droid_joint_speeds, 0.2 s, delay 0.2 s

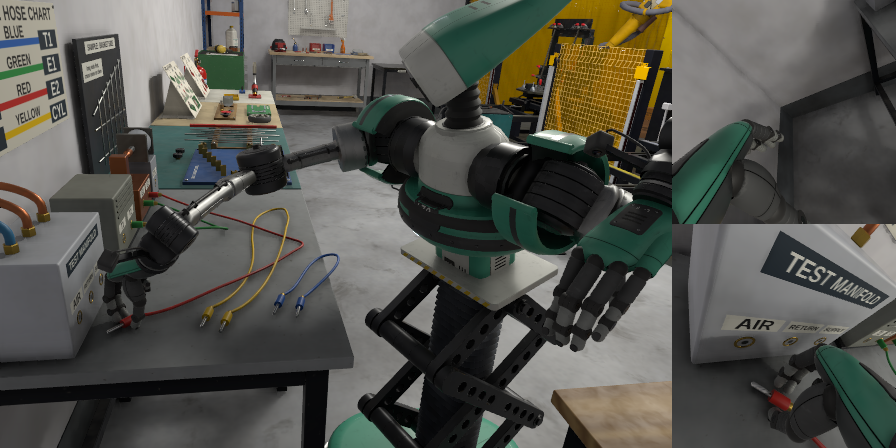R joints 87 22 -80 69 39 -100 109, 660 -173 15, 5 0 -100, 43 -90 2, 25, tips 15 27 124, 24 67 125, 6 67 125, -10 40 66, -21 39 60. L joints 135 132 -73 143 102 -95 12, 261 402 233, 0 0 -100, -100 0 0, 96, tips 15 12 123, 21 -106 124, 4 -106 125, -13 -107 122, -28 -104 102. Torso joints 177. Base. Camera 766 650 520, -51 -78 -38, -85 53 5

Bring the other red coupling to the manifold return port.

[0.00, 0.00, 0.00, 0.00, 0.00, 0.00, 0.00, 0.88, 0.001, 0.009, 0.001, 0.000, -0.022, 0.000, 0.000, -0.020, 0.000, 0.000, 0.000, 0.000, 0.000, 0.000, 0.000, 0.00, 0.00, 0.00, 0.00, 0.00, 0.00, 0.00, 0.00, 0.000, 0.000, 0.000, 0.000, 0.000, 0.000, 0.000, 0.000, 0.000, 0.000, 0.000, 0.000, 0.000, 0.000, 0.000, 0.000, 0.000, 0.000, 0.00]
